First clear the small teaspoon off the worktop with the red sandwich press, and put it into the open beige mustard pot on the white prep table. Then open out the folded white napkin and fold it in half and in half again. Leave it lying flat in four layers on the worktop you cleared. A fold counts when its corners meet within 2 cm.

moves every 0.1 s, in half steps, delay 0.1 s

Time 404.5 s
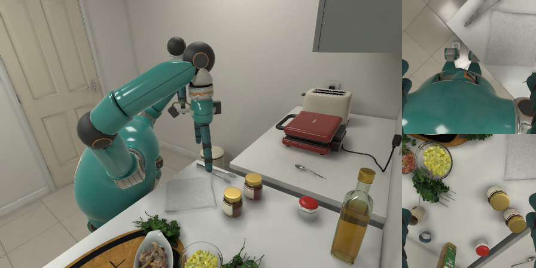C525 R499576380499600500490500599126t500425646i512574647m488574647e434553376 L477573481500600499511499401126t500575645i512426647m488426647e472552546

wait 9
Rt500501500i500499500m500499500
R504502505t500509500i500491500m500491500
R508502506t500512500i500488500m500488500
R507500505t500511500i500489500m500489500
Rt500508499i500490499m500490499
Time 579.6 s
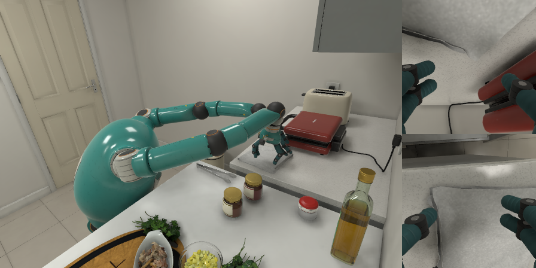C525 R566640469490599508423488562070t500455645i512543646m488543645e508594427 L598638490561579494526488596074t500546646i512455647m488455647e495599526

R502520496 L506522496
hold
hold
hold
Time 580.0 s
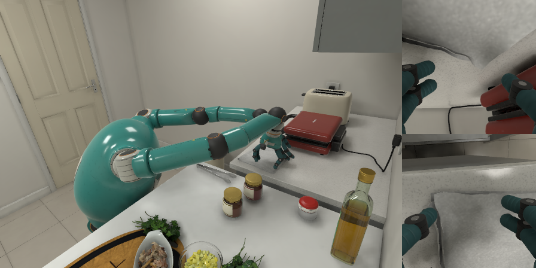C525 R566644469490599508423487562070t500455645i512543646m488543645e508597426 L599642489562578493526488596074t500546646i512455647m488455647e494603521

R500508504i500501501m500501501 L500514500t500501500m500499500
R500516504 L500526500
R500518502 L496520504
R500514500 L492508508
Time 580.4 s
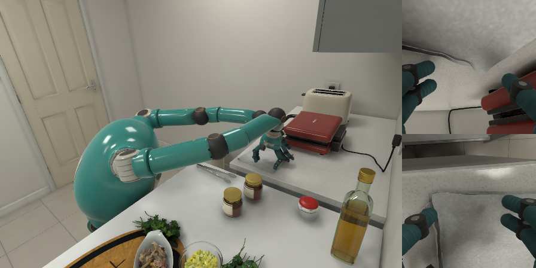C525 R566646469490599508423487562071t500455645i512544646m488544646e509597426 L599645489562578494526487596074t500546646i512455647m488455647e495604523

R500512500 L489502509
R500510500 L487500509
R500506500
hold
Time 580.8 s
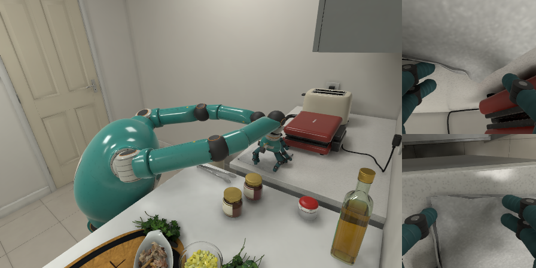C525 R566648469490599508423487562072t500455645i512544646m488544646e509599425 L597646491562578494526487596075t500546646i512455647m488455647e496601532

hold
L500502500t500501500i500499500m500499500
L500506500
L500508500
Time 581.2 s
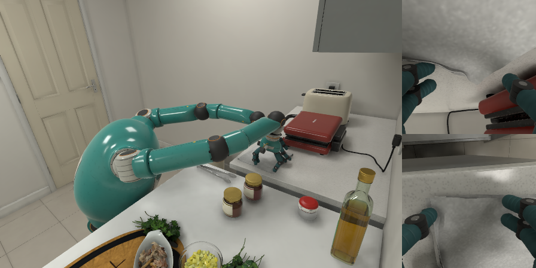C525 R566649469490599508423487562072t500455645i512544646m488544646e509599425 L597646491562578494526488596075t500547646i512455647m488455647e496601533

L500500500
hold
hold
hold
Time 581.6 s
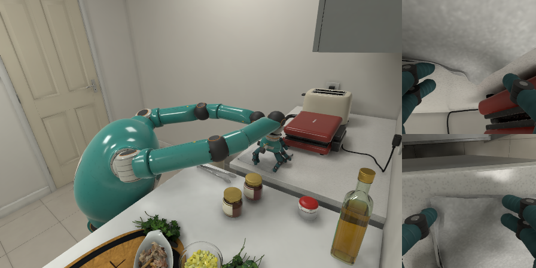C525 R566649469490599508423487562072t500455645i512544646m488544646e509599425 L597646491562578493526488596076t500547646i512455646m488454647e496601533

Li500498501
hold
Li500498500
hold
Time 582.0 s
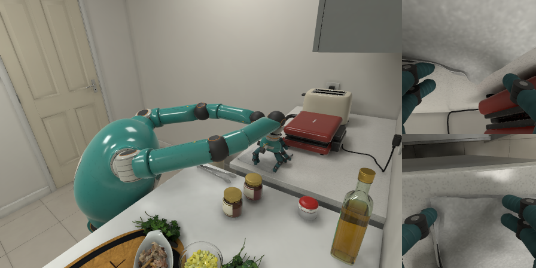C525 R566649469490599508423487562072t500455645i512544646m488544646e509599425 L597646491562578493526488596076t500547646i512454647m488454647e496601533

R500502500 L500502500
hold
R500502500
R500502500
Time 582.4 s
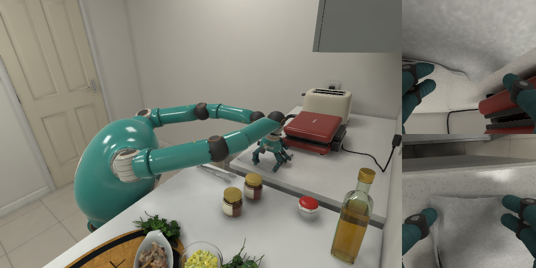C525 R566649469490599508423487562072t500455645i512544646m488544646e509599425 L597646491562578493526488596076t500547646i512454647m488454647e496601533

hold
R498502498t500500501
R498502496
R496502496
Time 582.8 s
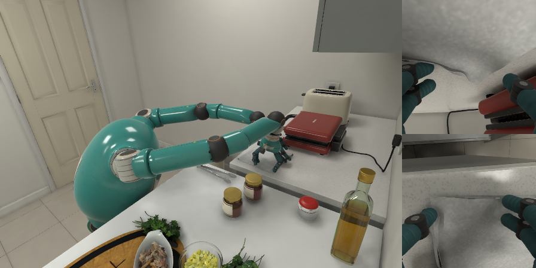C525 R566649469490599508423488562072t500455645i512544646m488544646e509599424 L597646491562578493526488596076t500547646i512454647m488454647e496601533

R496502496t500499500
R496502494
R496502494
R496502496
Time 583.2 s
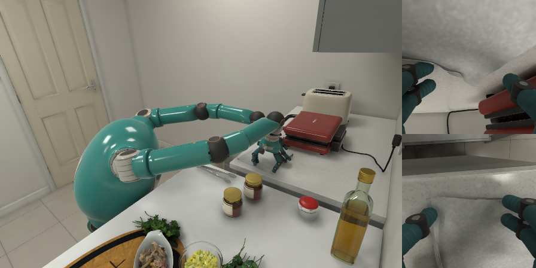C525 R565649468490599507423488562072t500455645i512544646m488544646e509599422 L597646491562578493526488596076t500547646i512453647m488454647e496601533

R496502496
R498502496 Li500499500
hold
hold
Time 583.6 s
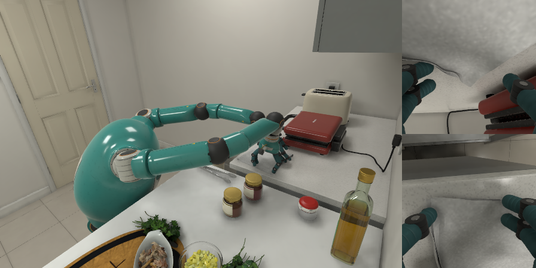C525 R564649467490599508423488562072t500455645i512544646m488544646e509599421 L597646491562578493526488596076t500547646i512453647m488454647e496601533

R500488500
R500474500
R498466502
R494466506
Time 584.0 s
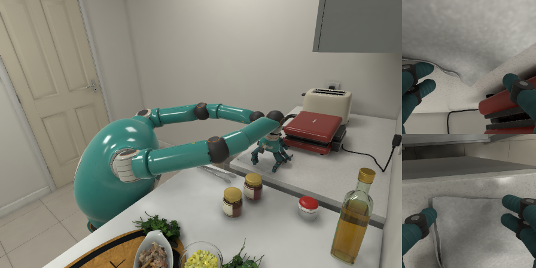C525 R564646467490599508423487562072t500455645i512544646m488544646e508597421 L597646491562578493526488596076t500547646i512454647m488454647e496601533

R487464509
R483466513
R489478509
hold
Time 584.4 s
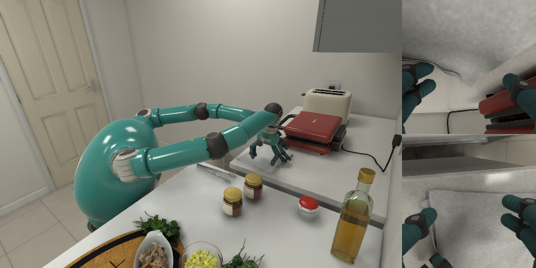C525 R562639469490599508423488563072t500455645i512544646m488544646e508593421 L597646491562578493526488596076t500547646i512453646m488454647e496601533

hold
Li500500501
R502502500t500504495i500496494m500495494 Li500500501
R512510495498500498500t500508491i500488484m500488484 Li500500501
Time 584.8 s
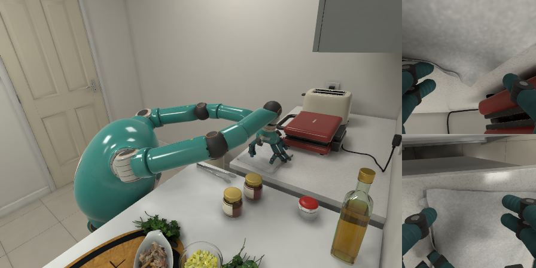C525 R561638470490599508423488562072t500455645i512544646m488544646e507593422 L597646491562578493526488596076t500547646i512453647m488454647e496601533

R523516487496500494500t500512485i500488485m500488485 Li500500499
R529520486494500494500t500511488i500489490m500490490
R529520486494500494500t500508493i500491497m500491497
R527520487494500494500i500496499m500495499
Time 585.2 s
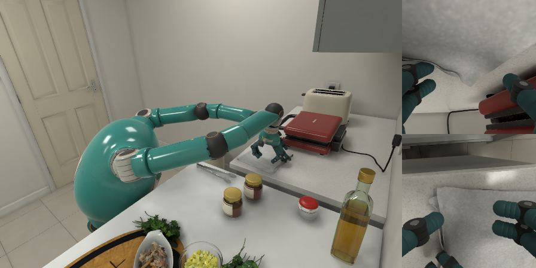C525 R566641467493600505423491563046t500467632i512531631m488530631e508594424 L597646491562578493526488596076t500547646i512454646m488454647e496601533

R527518485494500492500t500503500i500496500m500496500
R529518486494500492500t500502501i500499500m500499500
R527518487496500494500t500499501i500496499m500497499 Li500500501
R514512493t500503500i500499500m500499500
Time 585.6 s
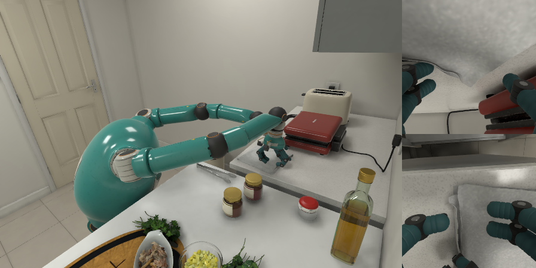C525 R572645464498600501422498563036t500472630i512525631m488525630e508596427 L597646491562578493526488596076t500547646i512454646m488454647e496601533

R504502496498500498500t500503498i500498499m500498499
Rt500507497i500496499m500496499
Rt500501499i500501500m500500501
R504502502t500500501i500501501m500501501
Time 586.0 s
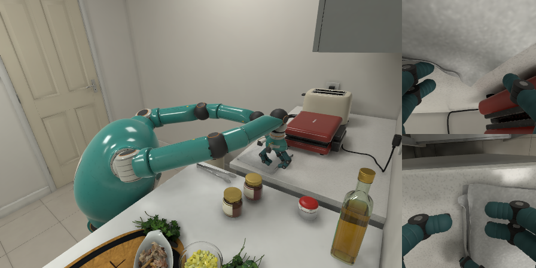C525 R574646463500600500422500563030t500475629i512523630m488523630e508597427 L597646491562578493526488596076t500547646i512454647m488454647e496601533

R512508507i500502501
R517516513t500499501
R517522515
R513524511
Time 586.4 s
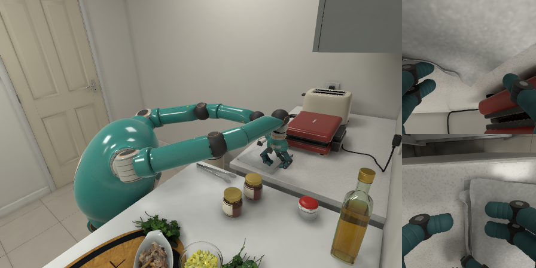C525 R576648465500600500422500563031t500475630i512524631m488523631e508599433 L597646491562578493526488596076t500547646i512454647m488454647e496601533

R508526504500502500500
R502524500
R500514500
hold
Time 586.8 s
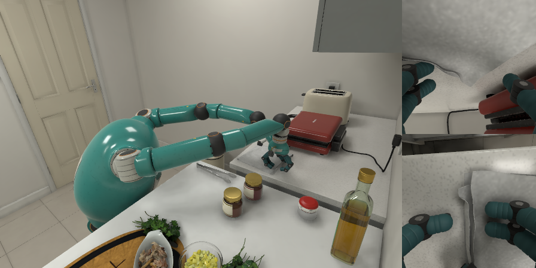C525 R577653466500600500422500563031t500475630i512524631m488523631e508602439 L597646491562578493526488596076t500547646i512454647m488454647e496601533

hold
hold
Rt500506500i500495500m500495500
hold
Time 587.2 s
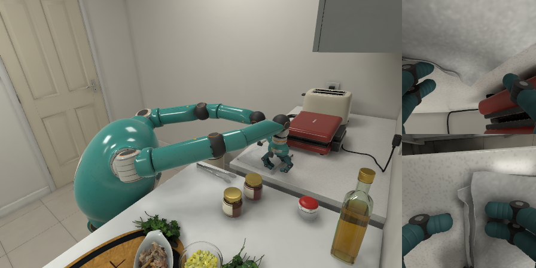C525 R577653466500600500423500563031t500475630i512524631m488523631e508602438 L597646491562578493526488596076t500547646i512454647m488454647e496601533

Ri500495500m500495500
Rt500503500i500495500m500495500
Ri500495500m500495500
Rt500502500i500495500m500495500 Li500500499
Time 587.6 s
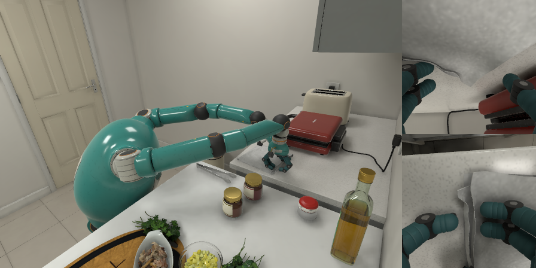C525 R577653466500600500423500563020t500481630i512518631m488518631e508602438 L597646491562578493526488596076t500547646i512454647m488454647e496601533

Rt500503500i500495500m500495500
Rt500504500i500495500m500495500
Rt500504500i500495500m500495500
Rt500504500i500495500m500495500
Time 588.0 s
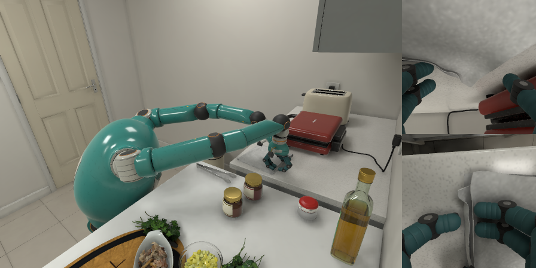C525 R578653466500600500423500563011t500484630i512512631m488512631e508602438 L597646491562578493526488596076t500547646i512454646m488454647e496601533

Rt500504500i500495500m500495500
Rt500504500i500495500m500495500 Li500500501
Rt500505500i500495500m500495500
Rt500505500i500495500m500495500
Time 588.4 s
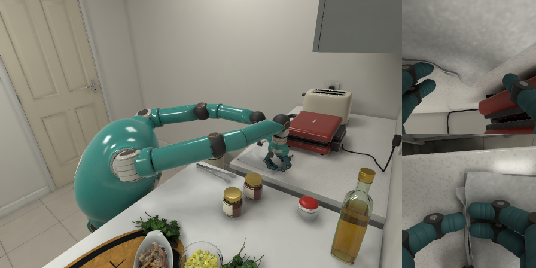C525 R578653466500600500423500563001t500489630i512507631m488507631e508602438 L597646491562578493526488596076t500547646i512453646m488454647e496601533

Rt500505500i500495500m500495500
Rt500505499
Rt500501498i500498498m500499499
Rt500504496i500496497m500497497
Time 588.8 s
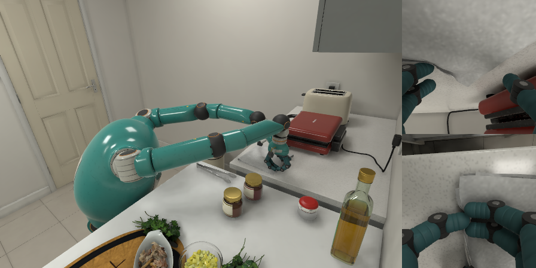C525 R578653466500600500423500563000t500492631i512504632m488503632e508602438 L597646491562578493526488596076t500547646i512454647m488454647e496601533

Rt500506495i500494496m500495496
Rt500508496m500494497
Ri500494497
Rt500507496
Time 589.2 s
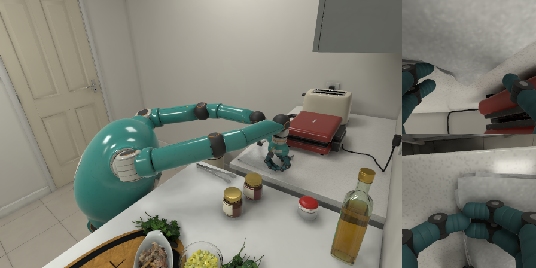C525 R578653466500600500423500563000t500492630i512502631m488502631e508602438 L597646491562578493526488596076t500547646i512454647m488454647e496601533

hold
hold
R498500500
R494500500
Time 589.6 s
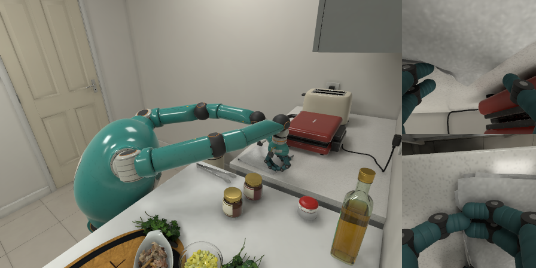C525 R577653466500600500423500563000t500492631i512502631m488502631e508602438 L597646491562578493526488596076t500547646i512454647m488454647e496601533

R494500500
R494498502
R494498504500498500500
R494500502
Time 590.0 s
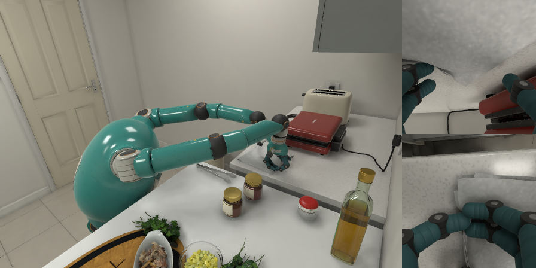C525 R576653466500600500423500563000t500492631i512502631m488502631e509601434 L597646491562578493526488596076t500547646i512454647m488454647e496601533

R494500500
R494500502
R494498502
R494498502
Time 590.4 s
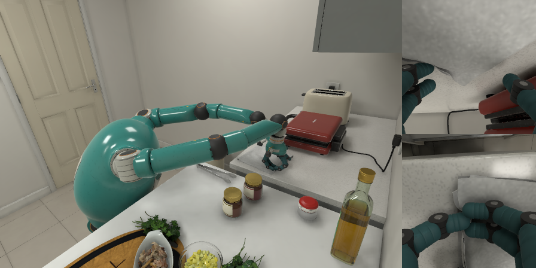C525 R575653467500600500422500563000t500492631i512502631m488502631e509601431 L597646491562578493526488596076t500547646i512454647m488454647e496601533

hold
R498500500
hold
hold
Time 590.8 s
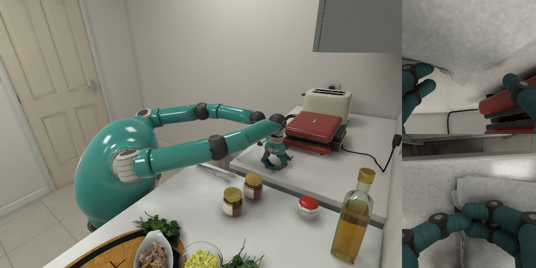C525 R574653467500600500422500563000t500492631i512502631m488502631e509600430 L597646491562578493526488596076t500547646i512454647m488454647e496601533

R498502502
R496502504 L504502500
R496500502
R496500502 L504502500
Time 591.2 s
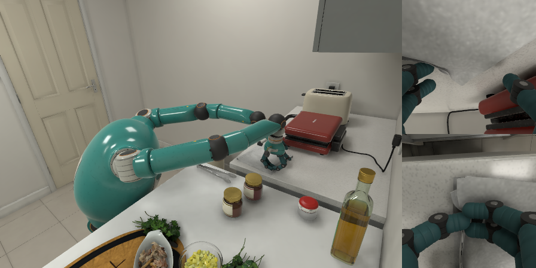C525 R573653467500600500422500563000t500492631i512502631m488502631e509600429 L597646491562578493526488596076t500547646i512454647m488454647e496601533

R494500502 L504502500
R494500502 L504500498
hold
hold
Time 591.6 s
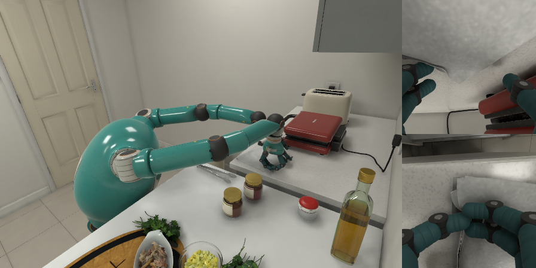C525 R572653468500600500422500563000t500492631i512502631m488502631e509600427 L598646491562578493526488596076t500547646i512454647m488454647e496602531

hold
R500492502 L500496498
R500482504 L496492496
R502476504 L492492492
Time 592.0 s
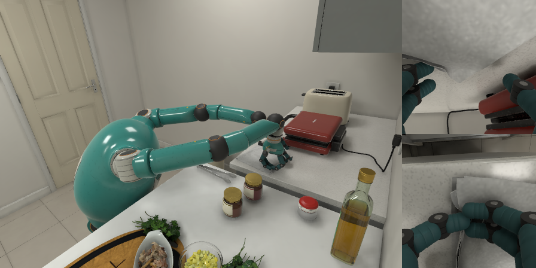C525 R572652468500600500422500563000t500492631i512502631m488502631e509600428 L598646491562578493526488596076t500547646i512454647m488454647e496602531

R502476504 L489496489
R500478502 L487500487
R500480502 L487500487
L490500491
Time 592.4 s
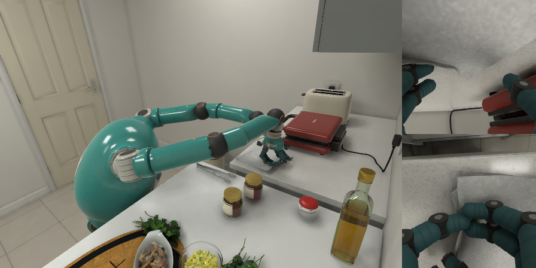C525 R572647469500600500422500563000t500492631i512502631m488502631e508597430 L595645489562578494526487596076t500547646i512454647m488454647e496600532

R500496500
R500500500
hold
hold
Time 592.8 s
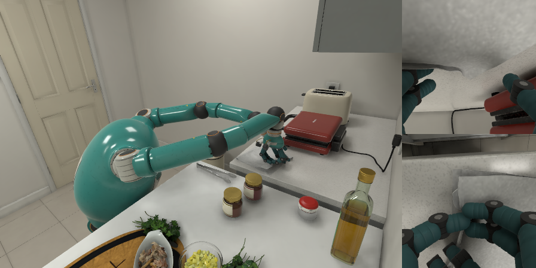C525 R572645469500600500422500563000t500492631i512502631m488502631e508597431 L594645488562578494526487596076t500547646i512454647m488454647e496599533

L496500504
L492500508
L491498510
L492498508
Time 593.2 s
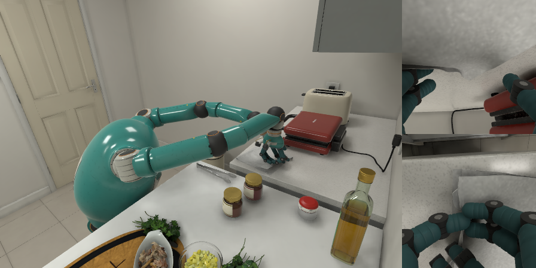C525 R572645469500600500422500563000t500492631i512502631m488502631e508597431 L593645488562578494526488596076t500547646i512454647m488454647e496598535

L494500504
hold
hold
hold
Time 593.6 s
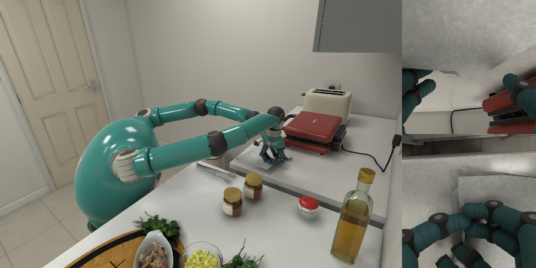C525 R572645469500600500422500563000t500492631i512502631m488502631e508597431 L592645489562578494526487596076t500547646i512454647m488454647e496597538

Lt500501500i500499500m500499500
L500504500
L500508500
L500510498
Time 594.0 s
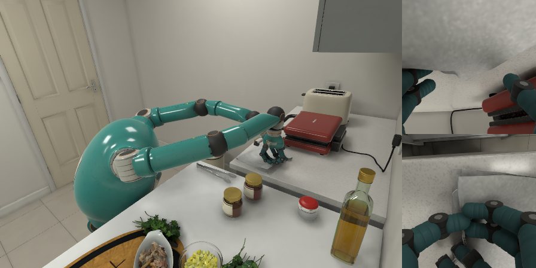C525 R572645469500600500422500563000t500492631i512502631m488502631e508597431 L592645489562578494526488596077t500548646i512453647m488454647e496597538

L500510498
L500506500
L500500502
hold
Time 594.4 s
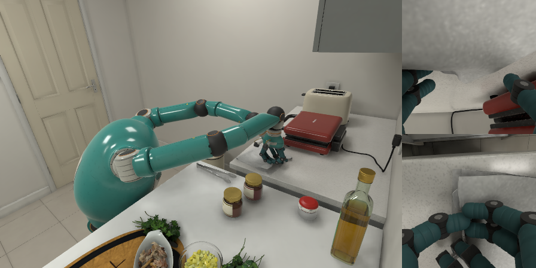C525 R572645469500600500422500563000t500492631i512502631m488502631e508597431 L592646489562578493526488596077t500548646i512453647m488453647e496598538

hold
L500500500
hold
hold
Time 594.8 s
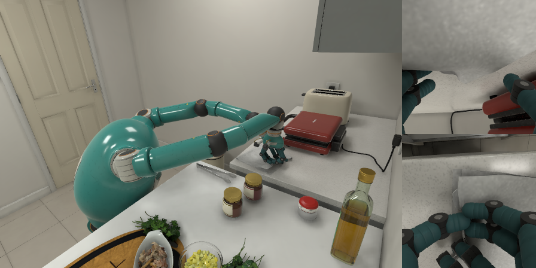C525 R572646469500600500422500563000t500492631i512502631m488502631e508597431 L592646489562578493526488596078t500548646i512453647m488453647e496598538

R496502500
R492506500 L500502500
R492508500
R494508498
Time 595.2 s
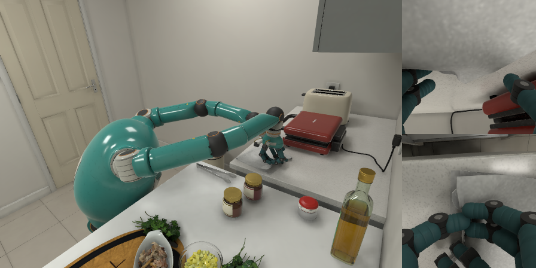C525 R571646469500600500422500563000t500492631i512502631m488502631e508597429 L592646489562578493526488596078t500548646i512453647m488453647e496598538

R494510498
R496510498
R498512498
R500514498
